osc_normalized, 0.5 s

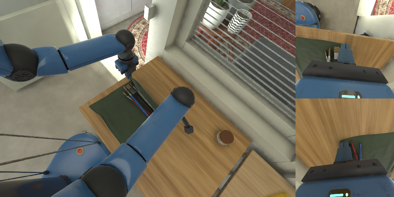R 542 -140 52, 4 0 -100, -100 0 -4, 2. L 543 151 52, 4 -1 -100, 100 0 4, 2. Base. Camera 293 -200 679, 35 27 -90, 76 -65 9

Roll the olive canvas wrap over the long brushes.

[0.207, 0.001, 0.060, 0.001, -0.236, -0.001, 1.00, 0.201, 0.000, 0.057, 0.004, -0.222, -0.001, 1.00, 0.000, 0.000, 0.000]
